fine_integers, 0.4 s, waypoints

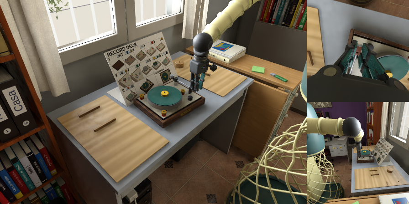R 572 163 119, 1 0 -100, -6 100 0, 15. Base. Camera -58 887 734, 64 -46 -61, -59 -81 -1
57235,16310,11883,-905,31263,11,1513,0,0,0

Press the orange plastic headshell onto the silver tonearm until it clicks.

57173,16354,11565,-904,31261,19,0,36,-2,1
